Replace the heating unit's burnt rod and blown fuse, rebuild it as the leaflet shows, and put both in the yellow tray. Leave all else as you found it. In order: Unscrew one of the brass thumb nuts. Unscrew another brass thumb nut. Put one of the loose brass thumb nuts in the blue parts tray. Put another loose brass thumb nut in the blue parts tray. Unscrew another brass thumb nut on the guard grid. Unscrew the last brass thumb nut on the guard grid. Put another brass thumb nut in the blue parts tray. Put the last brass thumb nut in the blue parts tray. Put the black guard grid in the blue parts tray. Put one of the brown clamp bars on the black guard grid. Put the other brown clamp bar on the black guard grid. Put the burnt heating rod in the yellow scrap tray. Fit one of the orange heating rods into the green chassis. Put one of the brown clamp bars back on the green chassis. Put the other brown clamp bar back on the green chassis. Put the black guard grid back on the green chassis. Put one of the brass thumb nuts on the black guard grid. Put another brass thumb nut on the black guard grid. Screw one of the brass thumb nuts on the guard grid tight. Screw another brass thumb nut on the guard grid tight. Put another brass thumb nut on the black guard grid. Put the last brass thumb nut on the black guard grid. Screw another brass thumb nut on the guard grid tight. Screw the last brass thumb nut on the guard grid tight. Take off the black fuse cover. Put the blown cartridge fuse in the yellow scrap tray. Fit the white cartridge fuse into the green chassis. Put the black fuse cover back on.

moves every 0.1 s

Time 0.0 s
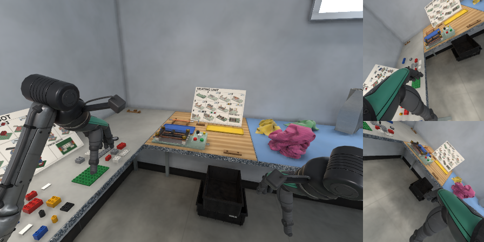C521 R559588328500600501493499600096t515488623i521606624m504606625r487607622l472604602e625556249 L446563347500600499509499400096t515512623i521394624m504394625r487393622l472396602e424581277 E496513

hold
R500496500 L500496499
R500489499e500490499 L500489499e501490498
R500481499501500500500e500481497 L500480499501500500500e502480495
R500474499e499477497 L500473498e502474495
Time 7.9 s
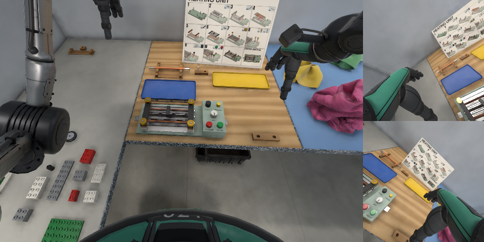C555 R567577339500600501500499600096t515488623i521606624m504606625r487607622l472604602e625546254 L456552366500600499501499400096t515512623i521394624m504394625r487393622l472396602e430568294 E500552

B525506493
B523506494
B522505495
B520504495
B517504496
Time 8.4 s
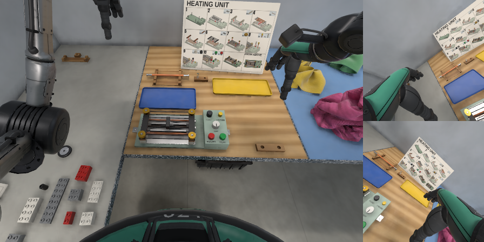C555 R567577339500600501500499600096t515488623i521606624m504606625r487607622l472604602e625546254 L456552366500600499501499400096t515512623i521394624m504394625r487393622l472396602e430568294 E500552

B514504497
B512503497
B510502497
B508502498
B506501499
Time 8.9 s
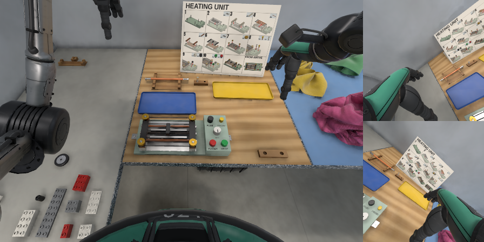C555 R567577339500600501500499600096t515488623i521606624m504606625r487607622l472604602e624546254 L456552366500600499501499400096t515512623i521394624m504394625r487393622l472396602e430568294 E500552

hold
hold
hold
hold
hold
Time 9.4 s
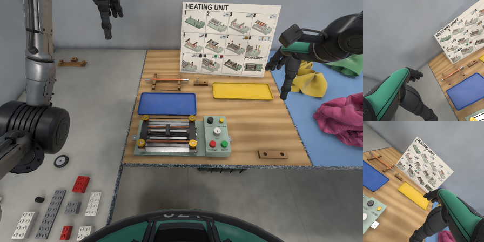C555 R567577339500600501500499600096t515488623i521606624m504606625r487607622l472604602e624546254 L456552366500600499501499400096t515512623i521394624m504394625r487393622l472396602e430568294 E500552

hold
hold
Li501500500r500505501
Lm501500500r500528499l501515506
Li502500500m502500500r501560478l505546502
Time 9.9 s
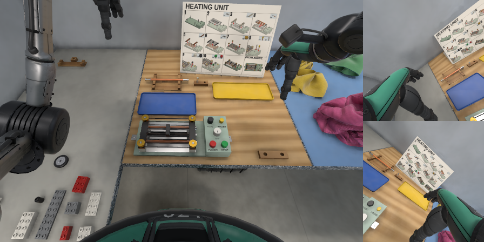C555 R567577339500600501500499600096t515488623i521606624m504606625r487607622l472604602e624546254 L456552366500600499501499400096t515512623i522395624m504394625r487403623l472399604e430568294 E500552

Lr502558452l507563477
Lr504534448l506547454
Ll503518458
Ll500500480
Lr500499497l501500496
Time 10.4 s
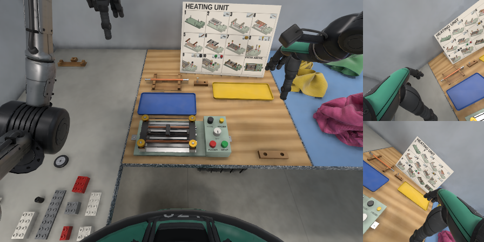C555 R567577339500600501500499600096t515488623i521606624m504606625r487607622l472604602e624546254 L456552366500600499501499400096t515512623i523394624m506394625r490460567l478461562e430568294 E500552

Ll501500498
Ri501500500r500495501 Lr500500499
Rm501500500r500472499l501485506
Ri502500500m502500500r501440477l505454502 Ll500500499
Rr502442452l507437477
Rr505467448l506453454
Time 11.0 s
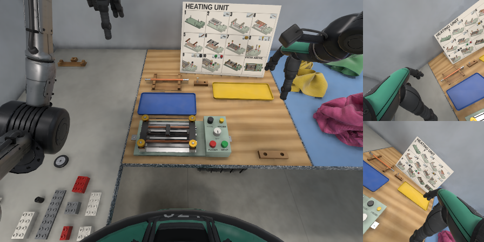C555 R567577339500600501500499600096t515488623i523605624m505606625r485558611l473571608e624546254 L456552366500600499501499400096t515512623i523394624m506394625r490460566l479461560e430568294 E500552

Rr502492471l504482458
hold
Rr500500498l501500496
Rr500501496l501501497
R498500499499500502500r500500498l501500498
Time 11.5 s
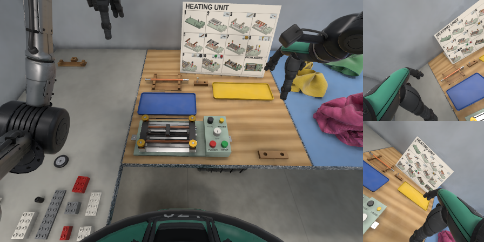C555 R567577339500600501500499600096t515488623i523606624m506606625r490540569l479538562e624546254 L456552366500600499501499400096t515512623i523394624m506394625r490460566l479461560e430568294 E500552

R493502498498501505500r500500498
R488504496497501508500
R483505494496502512500
R478505492494503516500e500498500
R472505490492504519500e500498501
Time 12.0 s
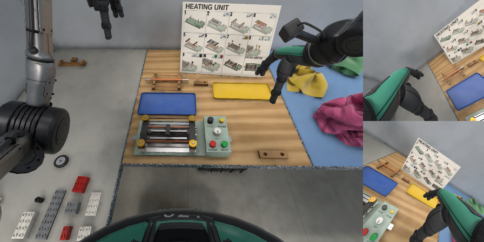C555 R559579336481598494503507600096t515488623i523606624m506606625r490540566l479539560e624546254 L456552366500600499501499400096t515512623i523394624m506394625r490460566l479461560e430568294 E500552

R468503488490505523500e500501499
R465501486487507526500e500502499
R463498485484509529500e500501499
R462493485481512532500e500502499
R462487486478514534500e500503498
